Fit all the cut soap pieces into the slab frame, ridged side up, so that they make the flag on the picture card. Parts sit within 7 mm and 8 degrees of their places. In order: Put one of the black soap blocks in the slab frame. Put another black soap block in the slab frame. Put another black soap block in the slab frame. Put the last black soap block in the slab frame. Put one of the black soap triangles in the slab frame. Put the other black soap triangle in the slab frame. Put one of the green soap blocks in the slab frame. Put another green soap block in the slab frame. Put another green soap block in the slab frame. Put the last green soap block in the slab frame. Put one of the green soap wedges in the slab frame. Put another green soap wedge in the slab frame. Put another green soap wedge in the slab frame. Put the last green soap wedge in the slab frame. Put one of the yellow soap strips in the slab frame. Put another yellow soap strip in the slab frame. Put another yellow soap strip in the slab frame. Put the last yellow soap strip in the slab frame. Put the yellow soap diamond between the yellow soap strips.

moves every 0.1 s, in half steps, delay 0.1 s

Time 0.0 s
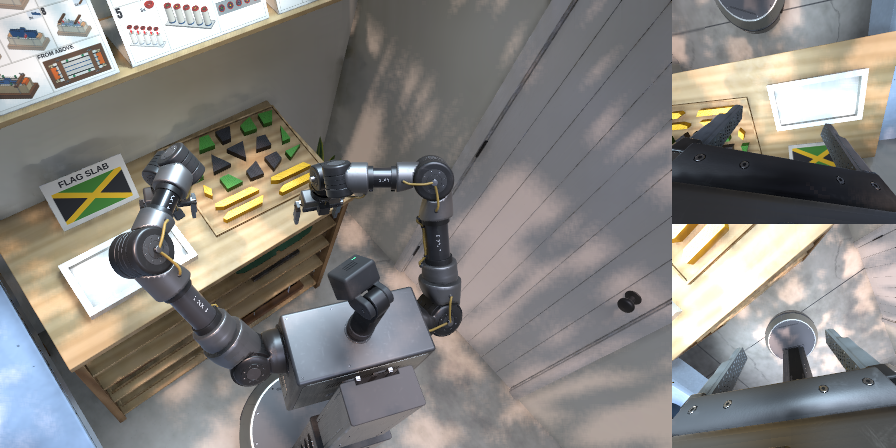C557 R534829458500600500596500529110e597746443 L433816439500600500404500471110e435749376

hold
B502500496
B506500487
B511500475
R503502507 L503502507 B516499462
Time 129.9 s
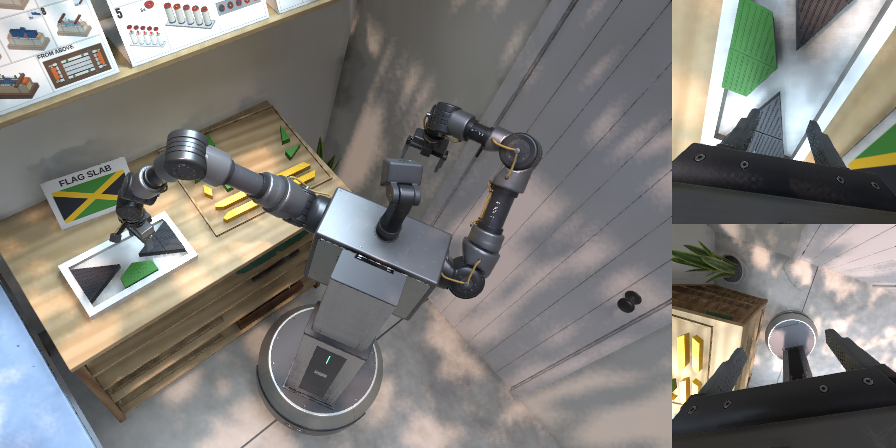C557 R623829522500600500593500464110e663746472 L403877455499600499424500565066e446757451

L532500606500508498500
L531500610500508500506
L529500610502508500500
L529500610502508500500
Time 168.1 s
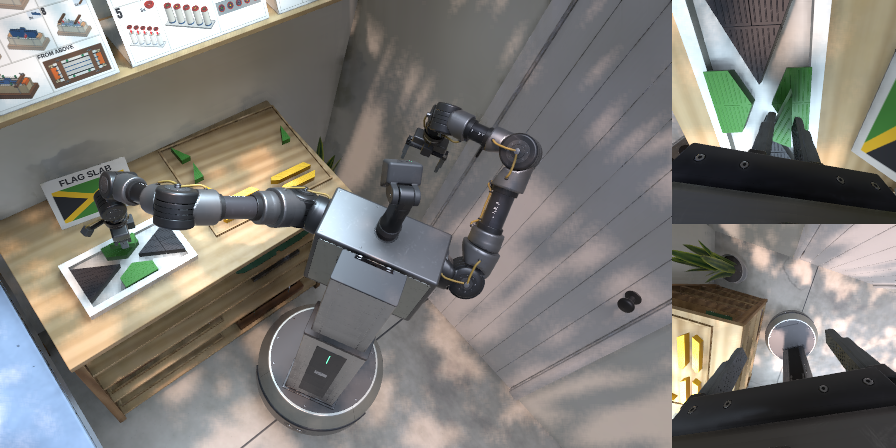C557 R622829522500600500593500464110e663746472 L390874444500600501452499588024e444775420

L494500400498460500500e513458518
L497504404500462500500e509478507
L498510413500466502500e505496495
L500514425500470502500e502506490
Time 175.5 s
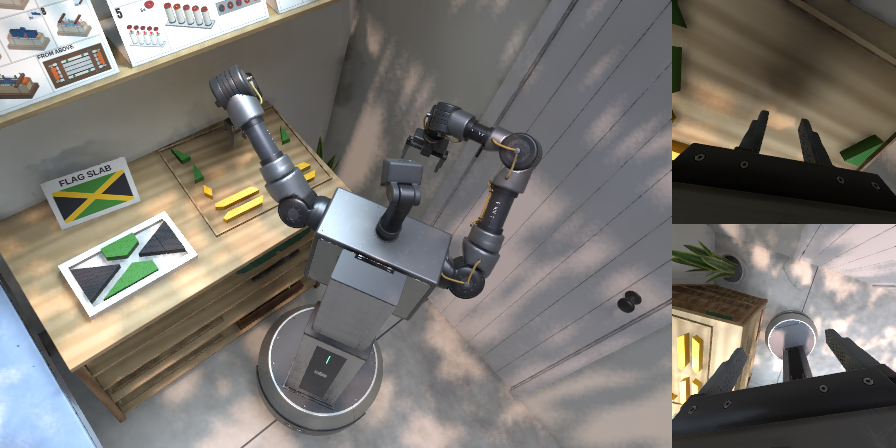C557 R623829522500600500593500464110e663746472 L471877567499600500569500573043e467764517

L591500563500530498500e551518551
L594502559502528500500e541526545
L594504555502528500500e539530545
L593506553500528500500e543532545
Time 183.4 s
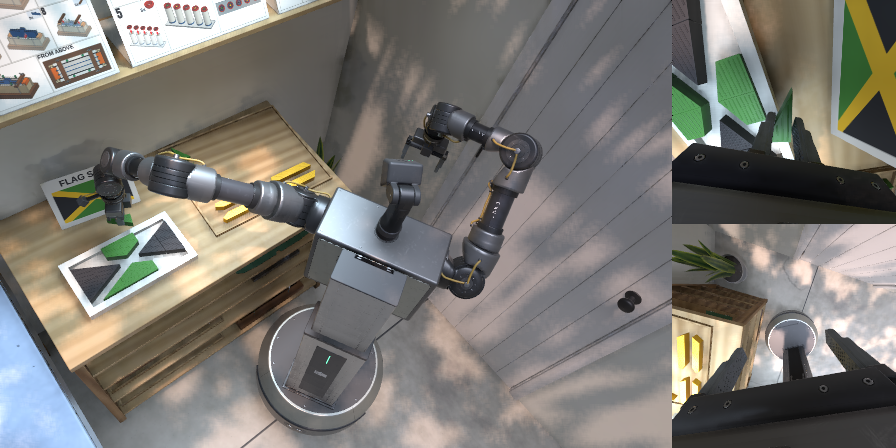C557 R622829522500600500593500464110e663746472 L383874467500600500480500598025e437774443

L446506404498476500500
L455510414498478500500
L463514425498482502500
L474514445500486502500
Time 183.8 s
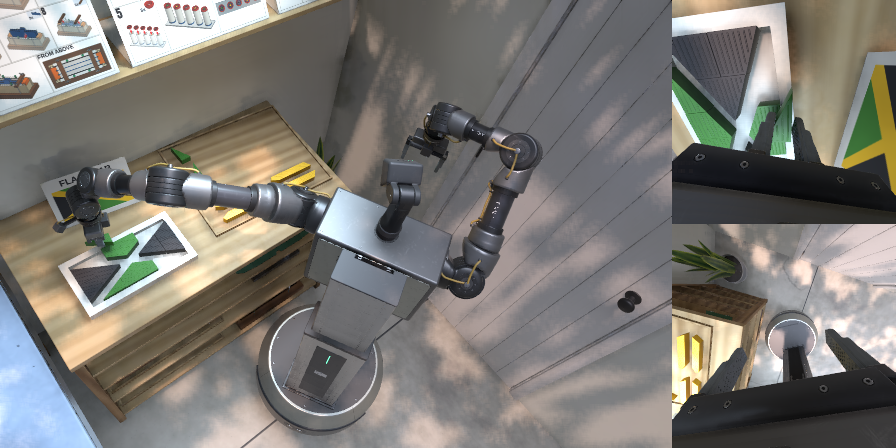C557 R622829522500600500593500464110e663746472 L372875447501600500463500593025e434782440

L482510461500490502500
L491504478
hold
L502500500
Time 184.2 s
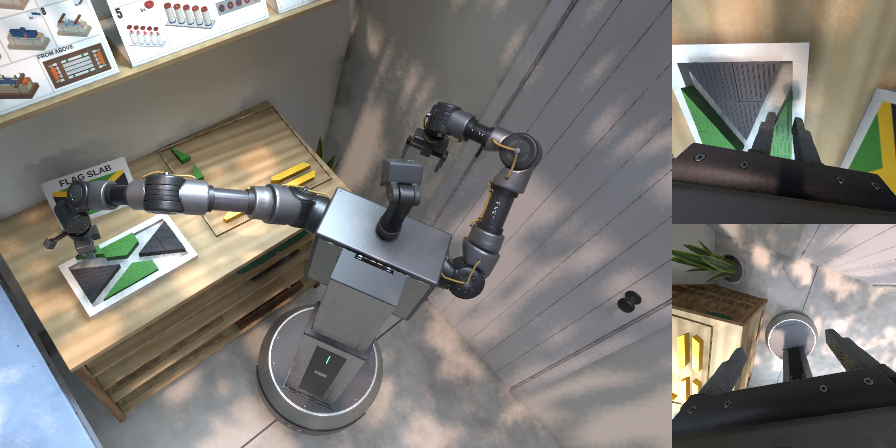C557 R622829522500600500593500464110e663746472 L368878439500600500456500590025e432787438

hold
hold
L500502500
L500508500500498500500
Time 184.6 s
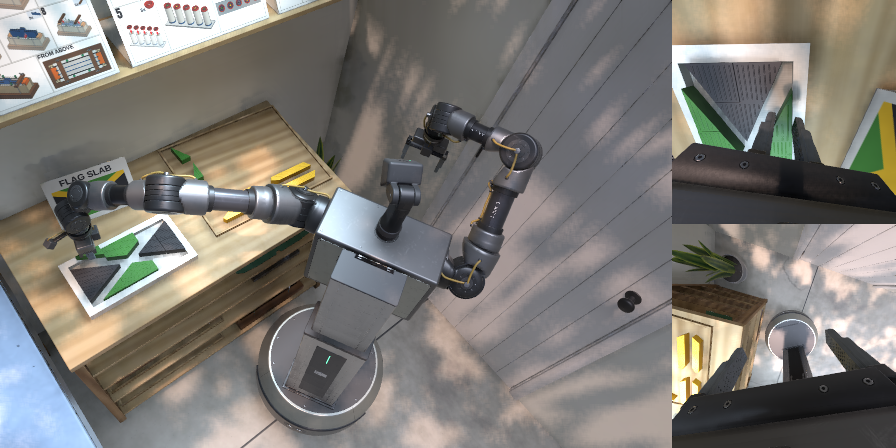C557 R623829522500600500593500464110e663746472 L368878439500600500456500590025e432787438

L500516500
L500520500
L500524500
L500524500
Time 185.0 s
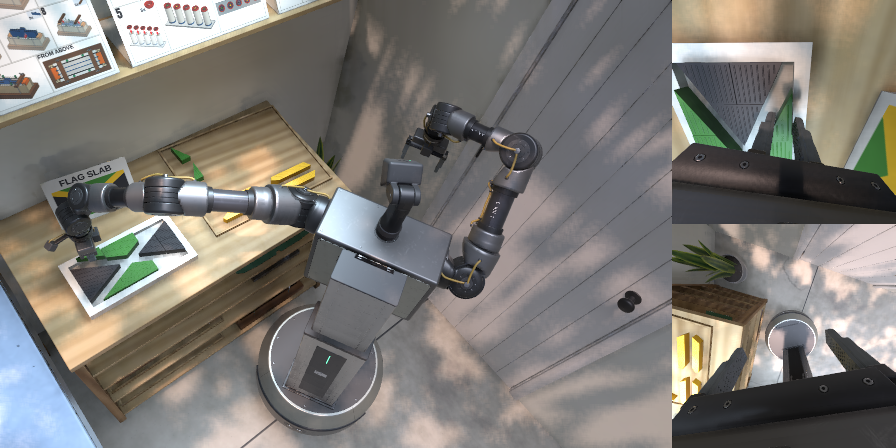C557 R622829522500600500593500464110e663746472 L368881439500600500456500590025e432789438

L500520500
L502516502
L501508504
L501502506
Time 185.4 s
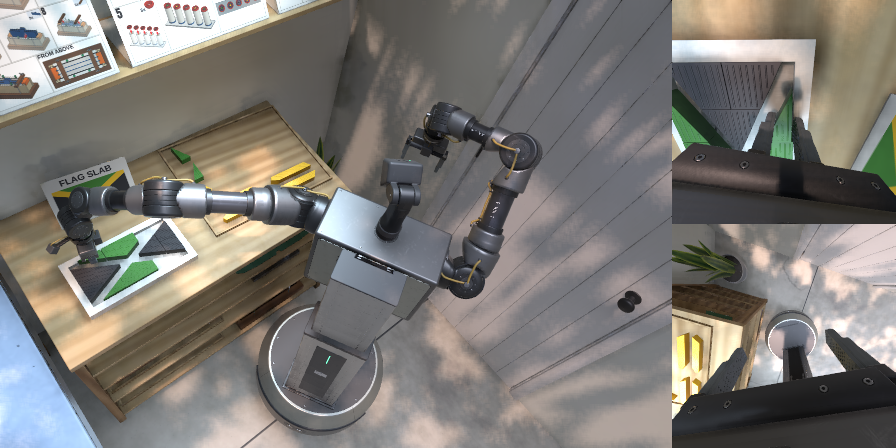C557 R622829522500600500593500464110e663746472 L368885439500600500456500590025e431792438

hold
L502500502
hold
hold
hold
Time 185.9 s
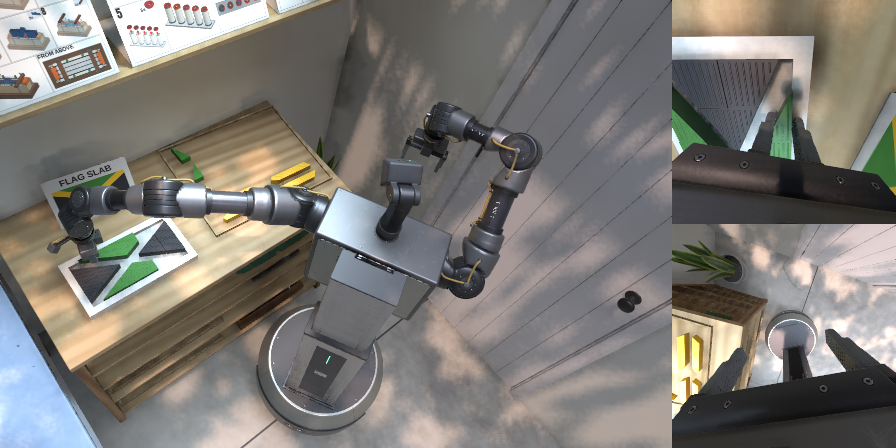C557 R622829522500600500593500464110e663746472 L368886440500600500456500590025e431792438

L500498502
L502498502500500500515
L502498502500500500510
hold
L500500500
hold
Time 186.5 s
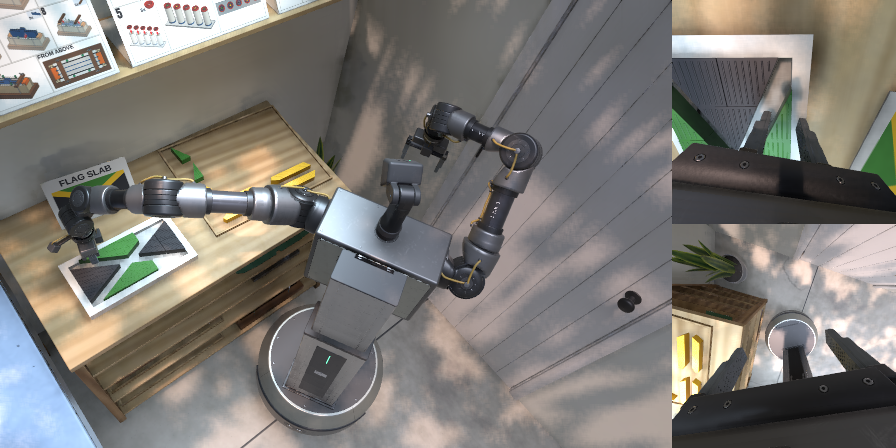C557 R623829522500600500593500464110e663746472 L368885440500600500456500590035e431791438

hold
L500498500
L500490500
L500478500
L500466498
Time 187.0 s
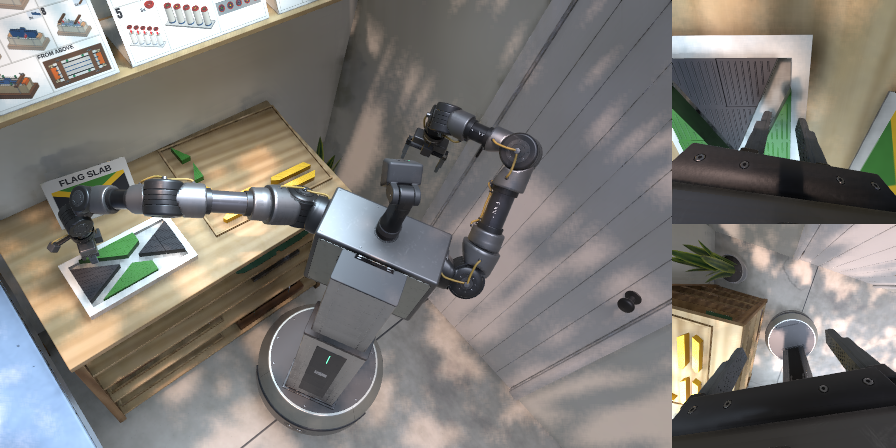C557 R622829522500600500593500464110e663746472 L368884440500600500456500590035e431790439

L502460498
L502470500
hold
hold
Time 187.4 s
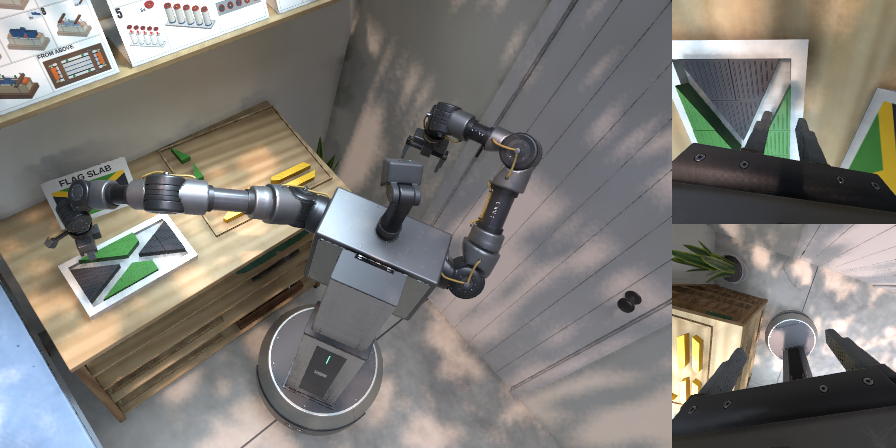C557 R623829522500600500593500464110e663746472 L368878440499600500456500590035e432786439

hold
hold
L507496507500496500500
L515494519500490500500
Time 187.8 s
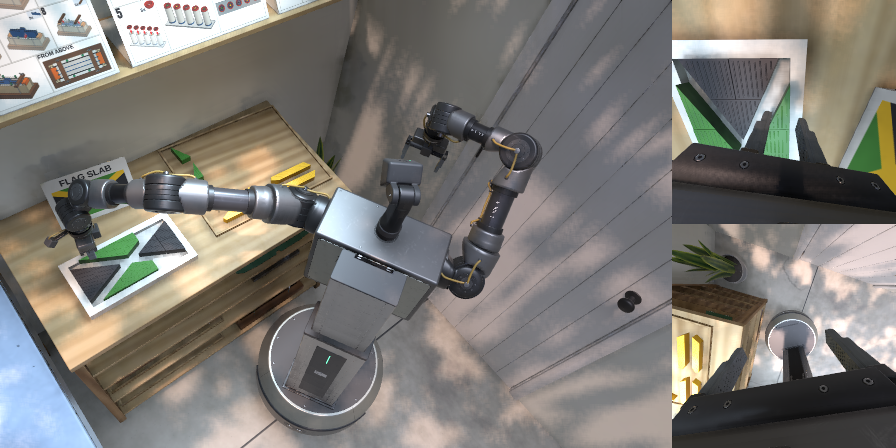C557 R622829522500600500593500464110e663746472 L368878440500600500456500590035e432787439

L524494530500482500500
L532498540500476500504
L543498549500470500500
L551498559500464500503
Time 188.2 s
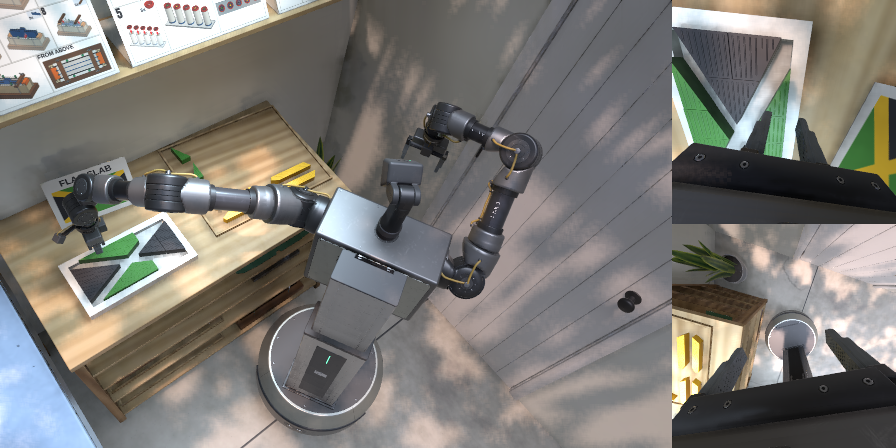C557 R622829522500600500593500464110e663746472 L373877447499600500444500583038e434782436

L555498561500462500500
L557498562500462498500e508498477
L559500560500460498500
L561502560500460498503
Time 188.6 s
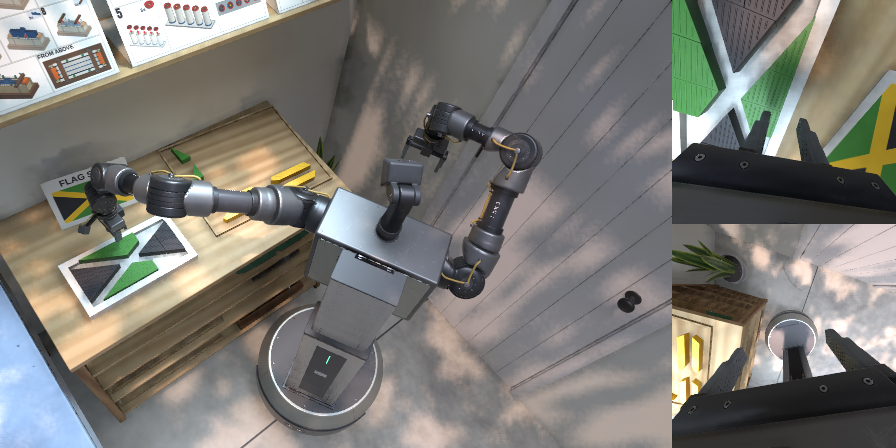C557 R623829522500600500593500464110e663746472 L383877458499600500426500567038e436781433

L562502558500462500500
L561500560502462500500
L559500560502462500500
L559500560500460498500
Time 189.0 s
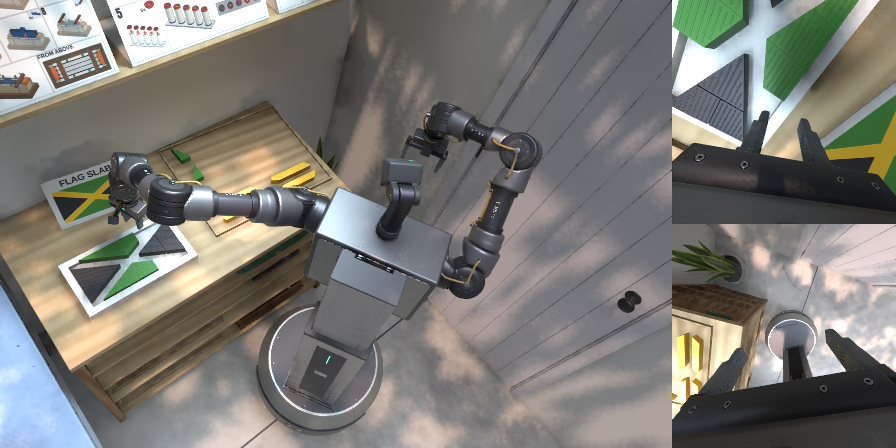C557 R623829522500600500593500464110e663746472 L397877472499600500409499541041e436782430

L557500560500462498500
L557500562500462498505
L552500565500462498500
L548500570500460498500
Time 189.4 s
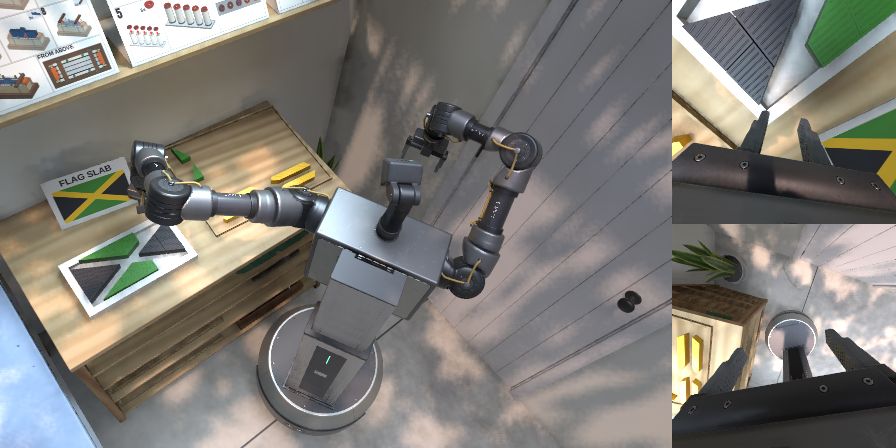C557 R622829522500600500593500464110e663746472 L409877484500600500401500515042e434784434

L537500575500460500497
L528500579500460500500e490496565
L520500580500462500500
L515500583500462500500
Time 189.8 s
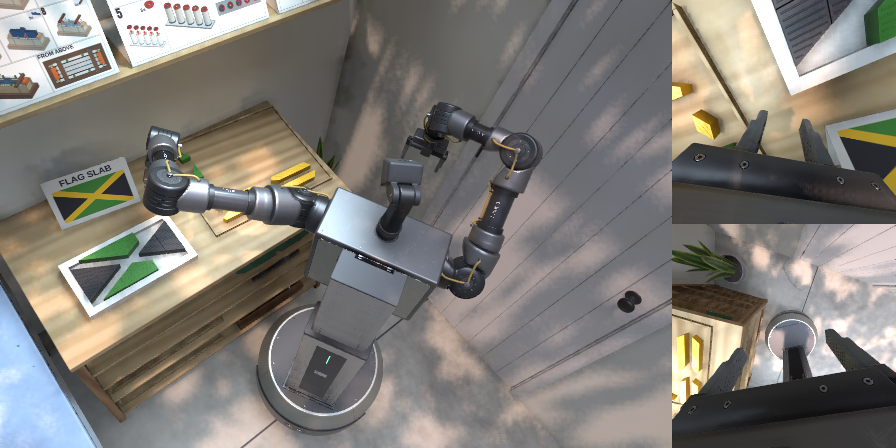C557 R622829522500600500593500464110e663746472 L416877499500600500401500487043e432785447

L509498584500462500500e492502576
L503500583500460500500
L499500583500460500500e500504579
L497500583502462500500e504504578
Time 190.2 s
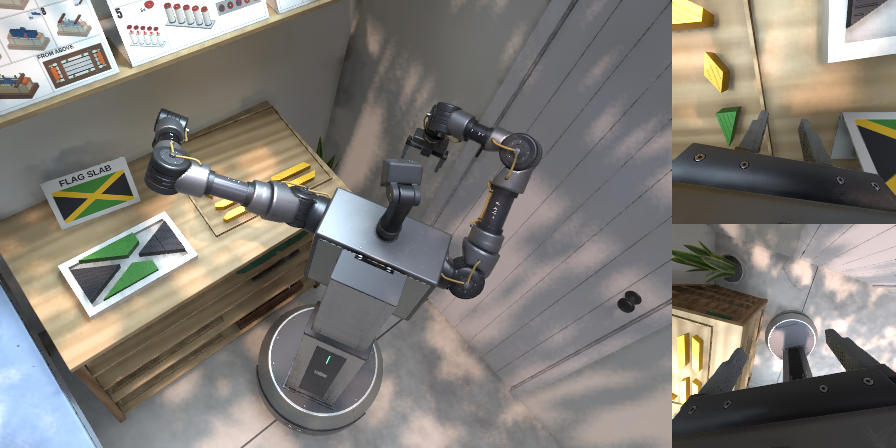C557 R623829522500600500593500464110e663746472 L417877514500600499407499464043e431786459

L495498582502462500500e506506578
L497500583502462500500e508510580
L497504585500462500500e513512583
L495508582500464500500e517514584
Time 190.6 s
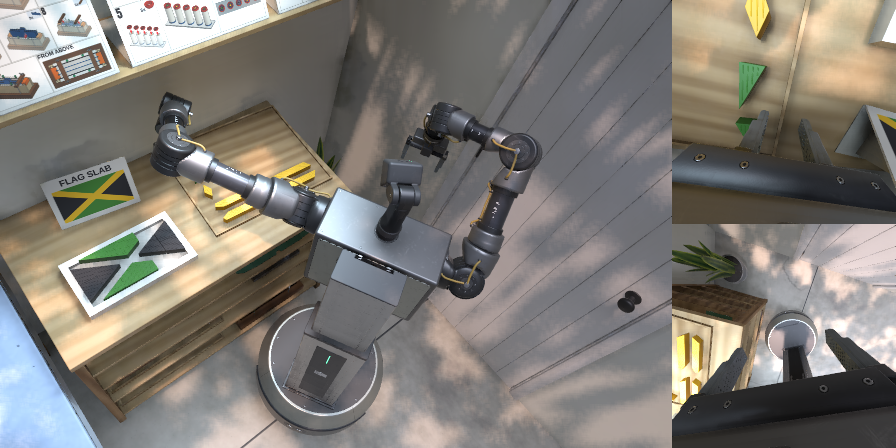C557 R623829522500600500593500464110e663746472 L417877531500600500420500439043e432787475

L496512574500466500500e517518574
L498514562502472502500e515520561
L501514545502480502500
L501510531502486500500e509512532
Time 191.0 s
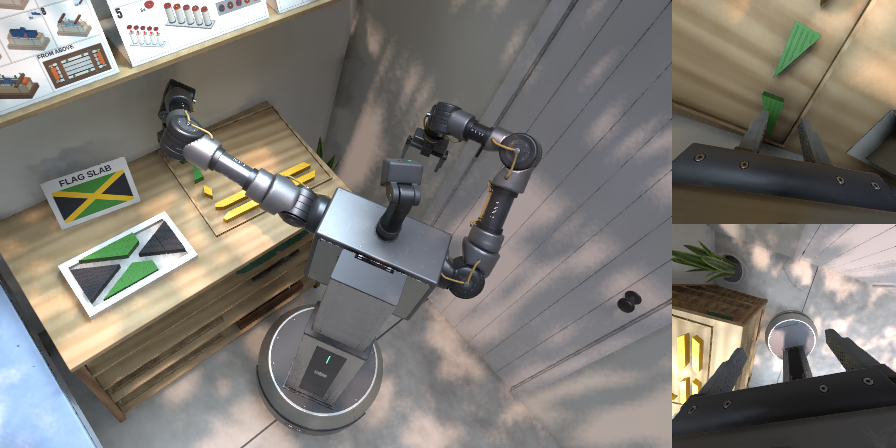C557 R623829522500600500593500464110e663746472 L416879546500600499437500422043e435791491

L499504516500492500500
hold
hold
L500498500502500500500
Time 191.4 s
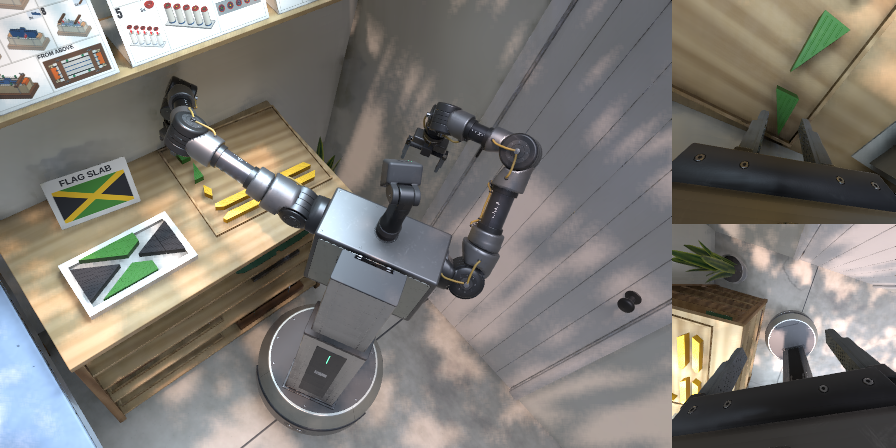C557 R622829522500600500593500464110e663746472 L416881550500600499442499418043e437793496

hold
hold
hold
L502508500
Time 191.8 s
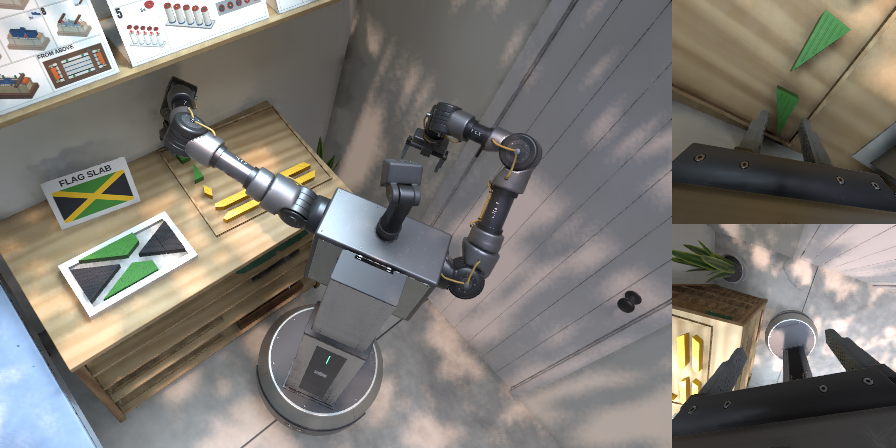C557 R622829522500600500593500464110e663746472 L416881551500600500442500418043e437793495

L502518500
L500526500
L500528500
L500524500
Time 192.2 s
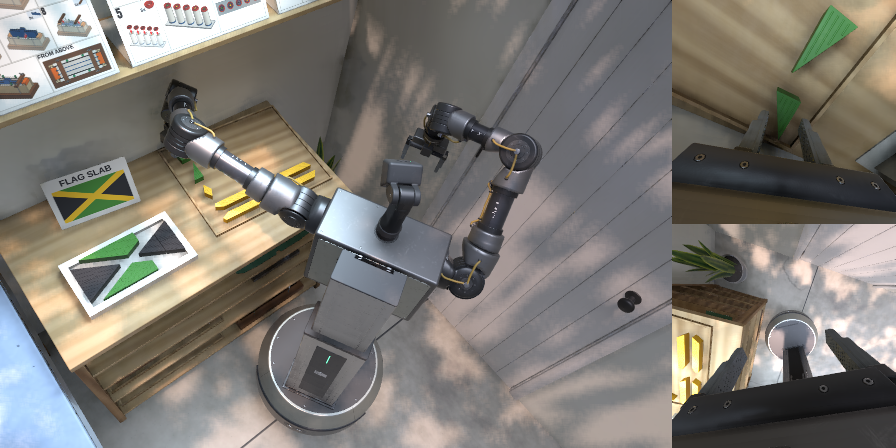C557 R623829522500600500593500464110e663746472 L416885551500600500442500418043e436795495

L502518500
L500510498
hold
hold
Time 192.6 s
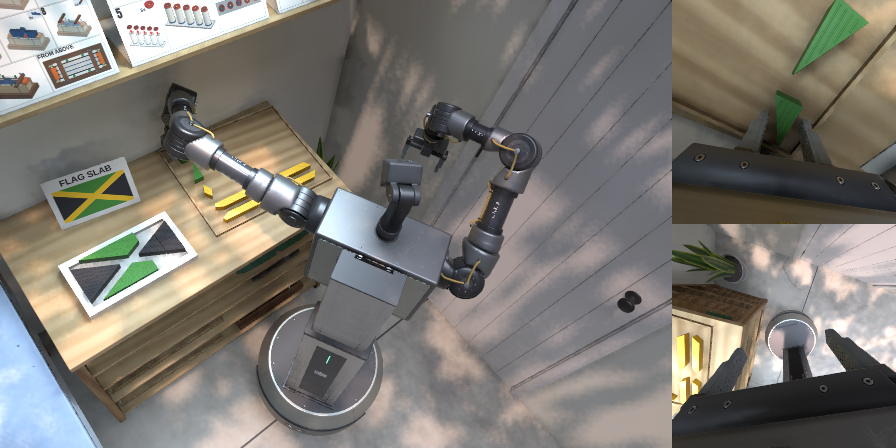C557 R623829522500600500593500464110e663746472 L416888551500600500442500418043e436797496

hold
L500500500500500500496
hold
hold
L500500500500500500496
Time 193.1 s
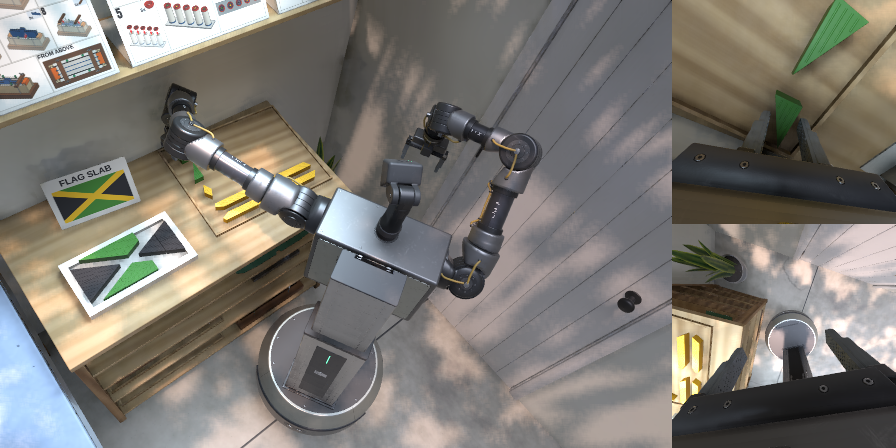C557 R623829522500600500593500464110e663746472 L416888551500600500442500418039e436797496

hold
L500498500500500500496
hold
L500498500500500500496
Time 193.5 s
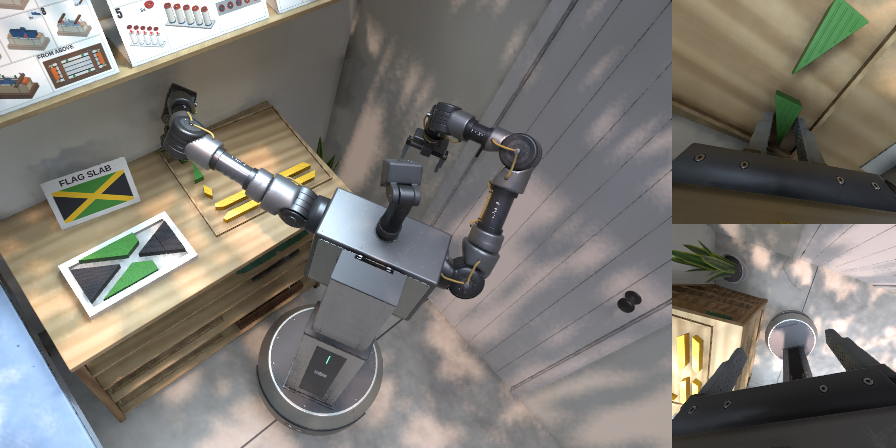C557 R622829522500600500593500464110e663746472 L416888551500600500442500418031e436797496

hold
L502500498500500500496
hold
L500500500500500500496
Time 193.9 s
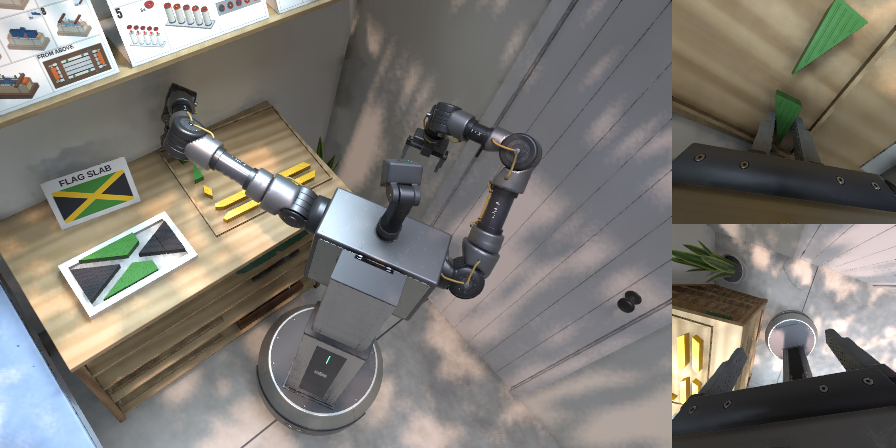C557 R623829522500600500593500464110e663746472 L416888550500600500442500418024e436797496

hold
L500500500
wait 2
L500488500
L500474500
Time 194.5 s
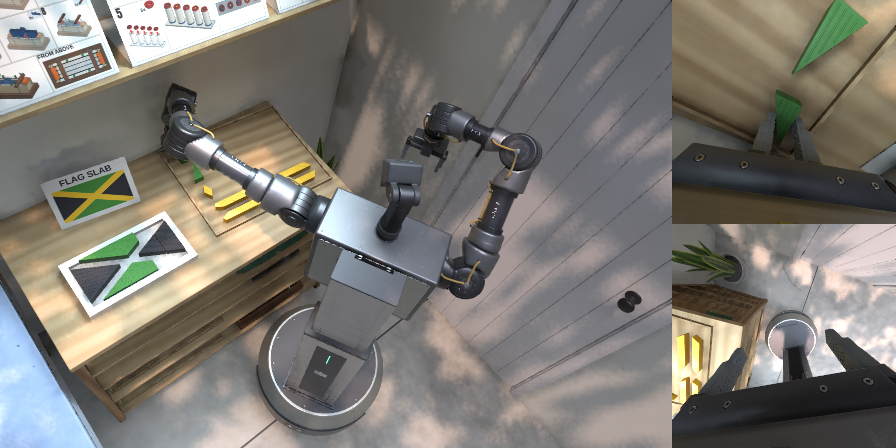C557 R622829522500600500593500464110e663746472 L416887551500600500442500418024e436797496

L500456500
L502446498
L502446490500506500506
L499454480500512500500
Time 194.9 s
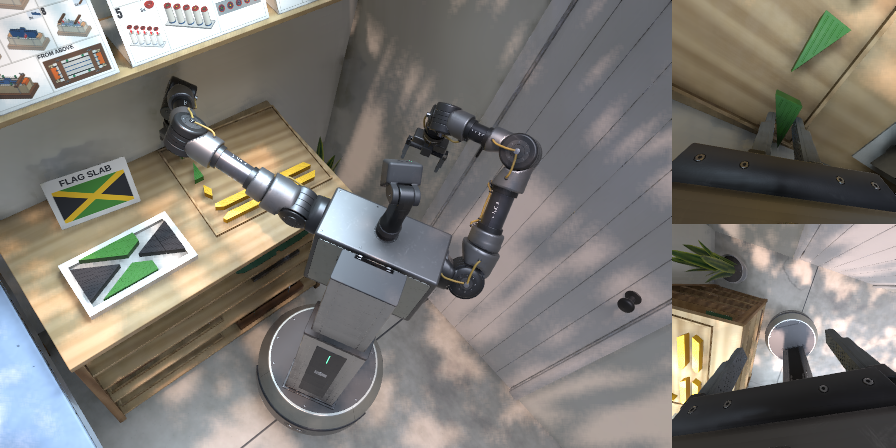C557 R623829522500600500593500464110e663746472 L416879551500600500442500418024e436793495

L499470467500518500500
L501486456500522500500
L501496441498528500500
L503498432498534500500
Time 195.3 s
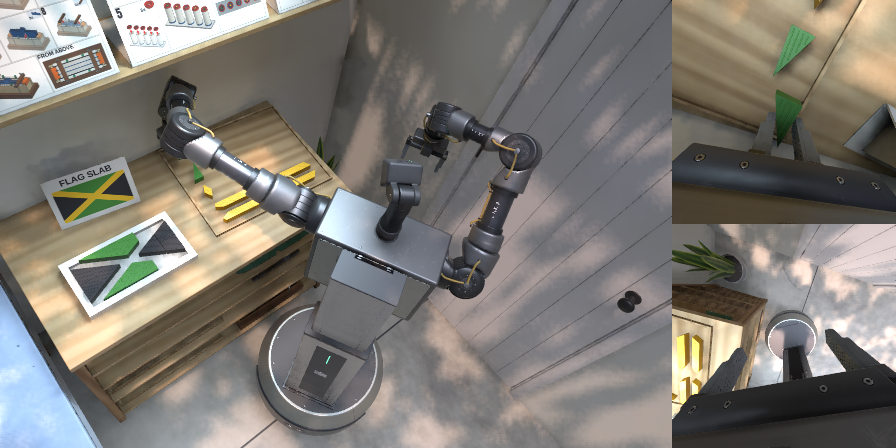C557 R622829522500600500593500464110e663746472 L416874543500600500432500427024e436786488

L504498426500538500500
L506498426500538500500
L508498426500538498500
L507500428498536498500e507464444
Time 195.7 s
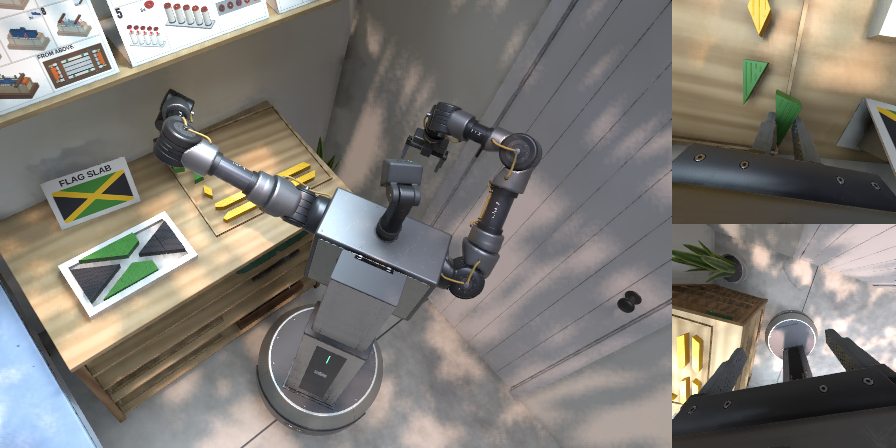C557 R623829522500600500593500464110e663746472 L417874529500600500415500447024e435780476

L505500430500536500500
L503500432500538500500
L503498430500538500500
L501498429500536500500
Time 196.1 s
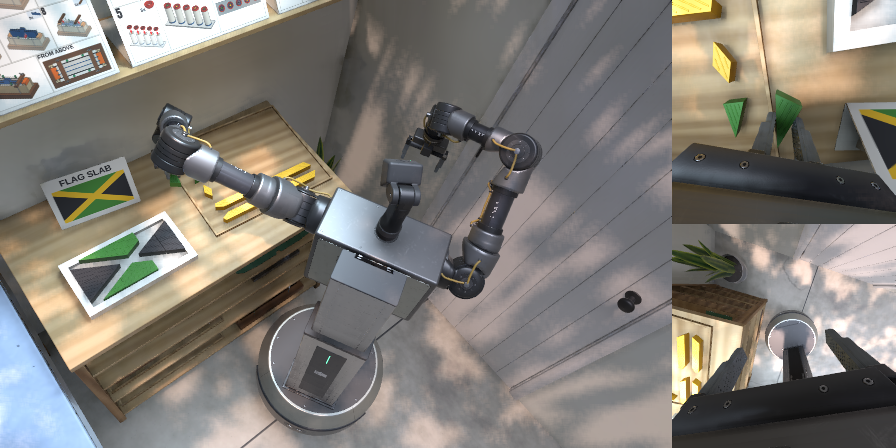C557 R623829522500600500593500464110e663746472 L418874513500600500403500475024e436772461

L497498429500536500500
L495498430498538500500
L491500430498538500500
L485500429500538500500
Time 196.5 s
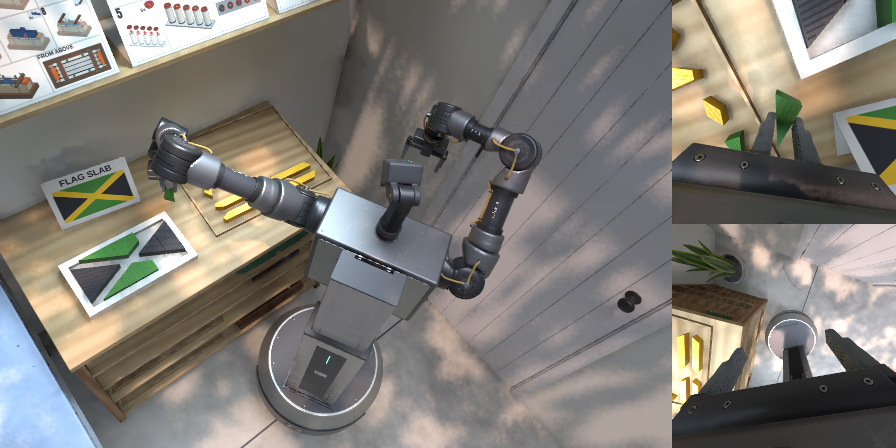C557 R622829522500600500593500464110e663746472 L417874500500600500400500498024e438769454

L478500432500536500500
L474498433500536500500
L470498434500536500500
L467500438500538500500
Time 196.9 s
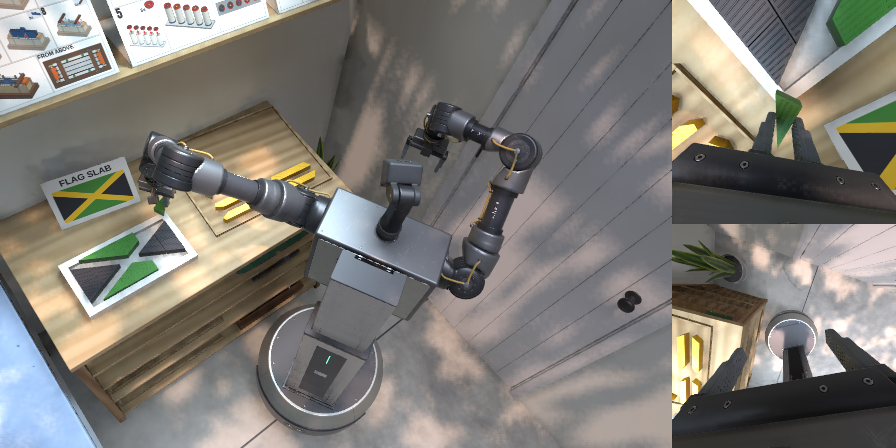C557 R623829522500600500593500464110e663746472 L412874486500600500403500524024e441766446

L465504438500538502500
L465508438500536502500
L468510446500532500500
L473514455498528500500
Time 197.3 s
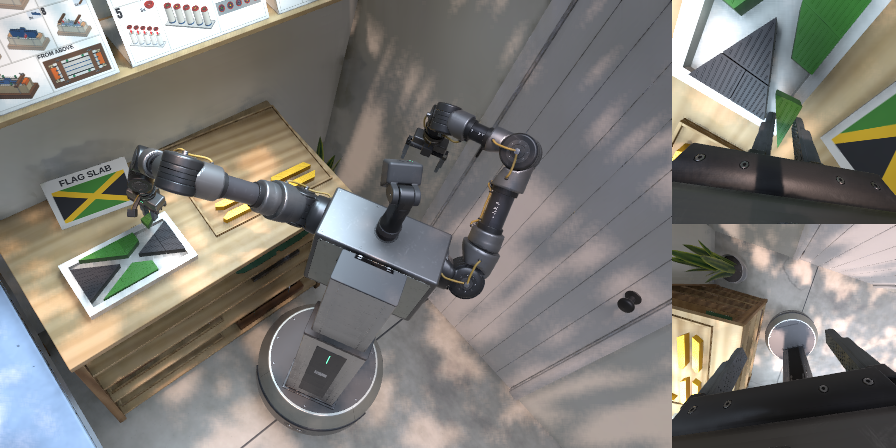C557 R623829522500600500593500464110e663746472 L405875474500600500412500548024e442765440

L481514467498520500500
L488512476500514500500
L494506487500508502500
L499500494
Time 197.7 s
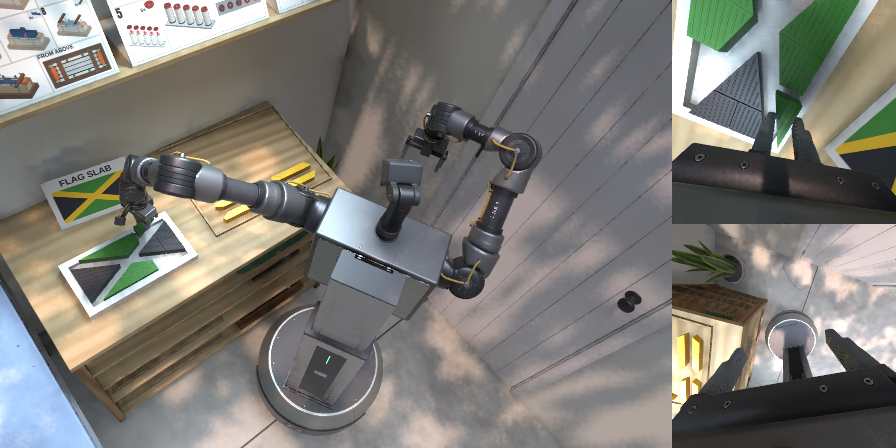C557 R622829522500600500593500464110e663746472 L401878468500600500420500559024e442766439

hold
hold
hold
L500504500
L500508500
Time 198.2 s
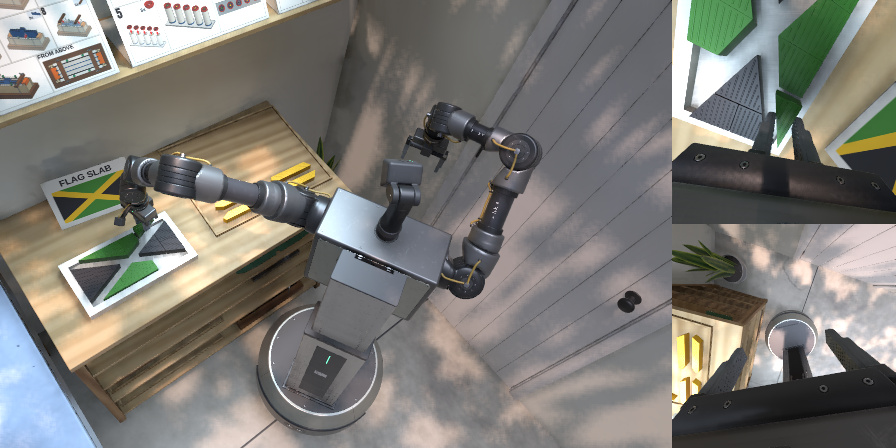C557 R623829522500600500593500464110e663746472 L401878467499600499420500560024e442766439

L502514500
L502520500
L502524500
L500526502
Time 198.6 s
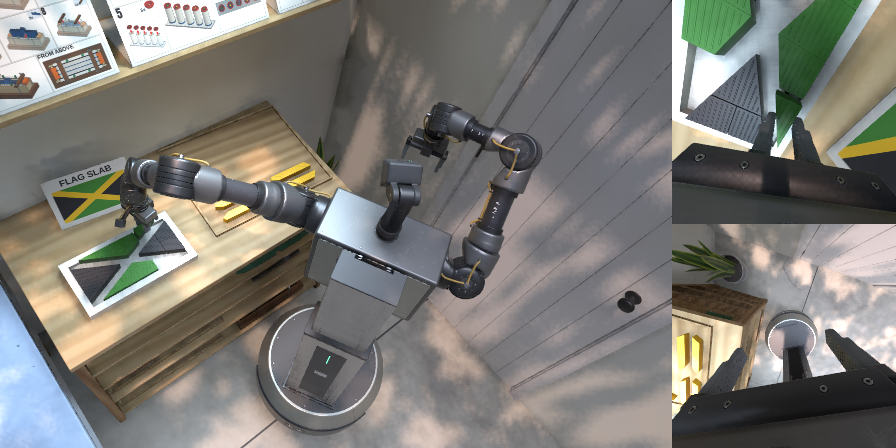C557 R623829522500600500593500464110e663746472 L401881467500600499420500560024e441768439

L498522500
L496516499
L496508499
L496502499
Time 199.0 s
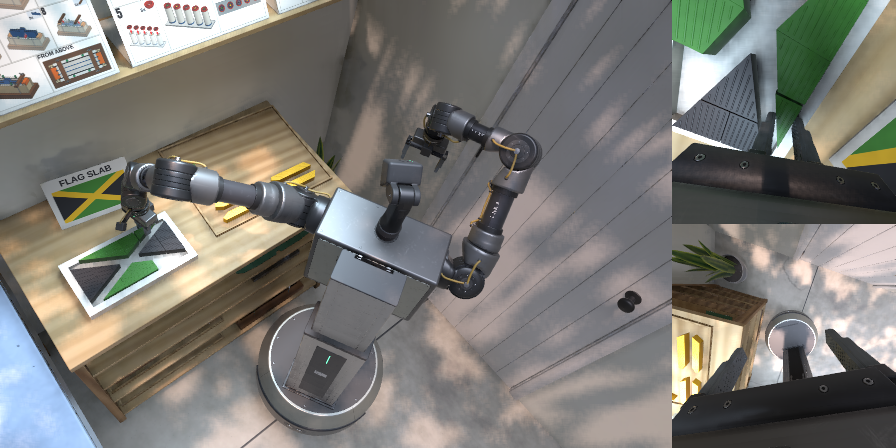C557 R622829522500600500593500464110e663746472 L401886467500600499420500560024e439772440

L496498499
hold
hold
L498500500500500500514
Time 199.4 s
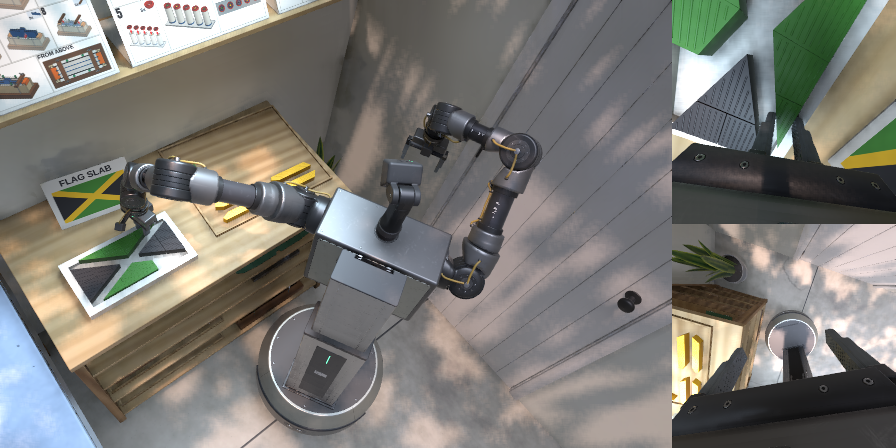C557 R623829522500600500593500464110e663746472 L400886467500600499420500560024e439772440

L498500500502500500510
hold
L500500500500500500500
L502498500
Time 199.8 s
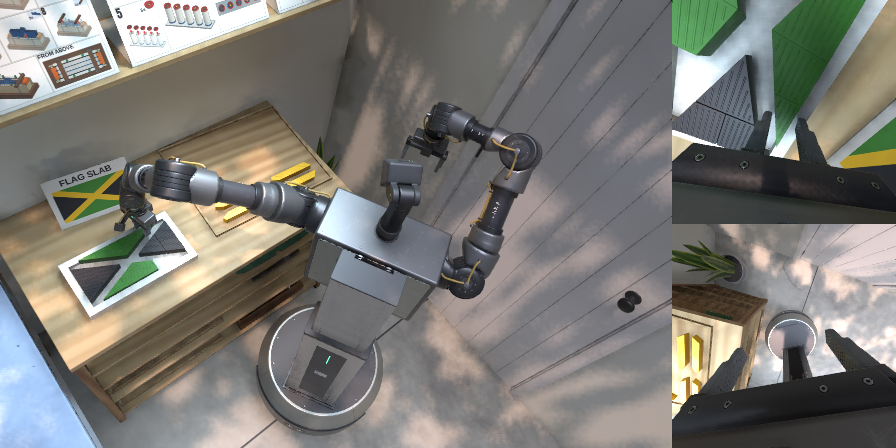C557 R623829522500600500593500464110e663746472 L400886467500600500420499560034e438772439

L502488500
L502478500
L500466500
L500460498
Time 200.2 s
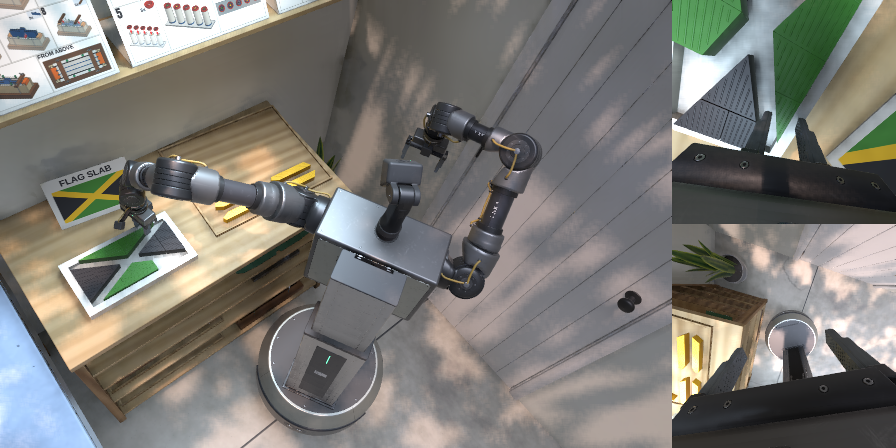C557 R622829522500600500593500464110e663746472 L400883468500600500420500560034e439770440

L500470498
hold
hold
hold
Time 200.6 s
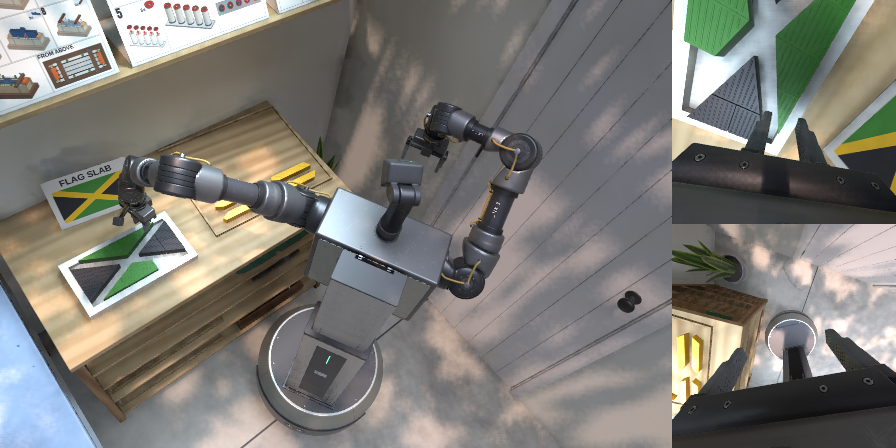C557 R623829522500600500593500464110e663746472 L400878467500600500420500560034e442767439

hold
L504496511500494500500
L510492524500490500504
L516494539500482500500
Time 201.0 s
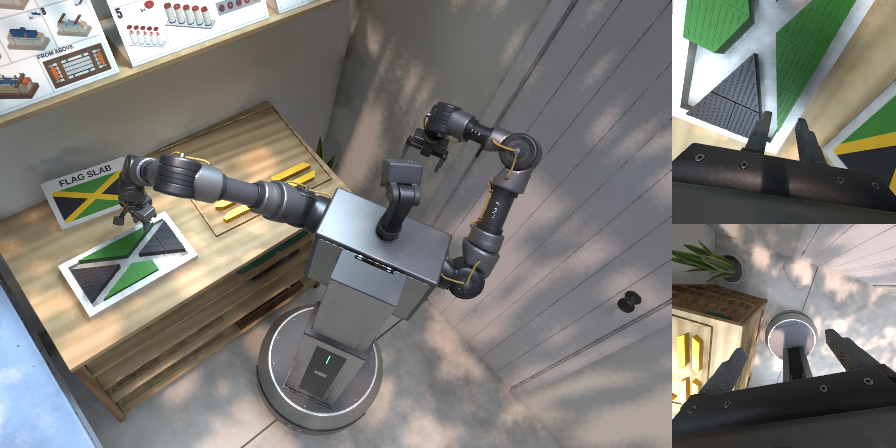C557 R622829522500600500593500464110e663746472 L401878469500600500418500558034e441767439

L522498550500476500500
L530498568500470500500
L536498577500466500503
L542498580500462500500
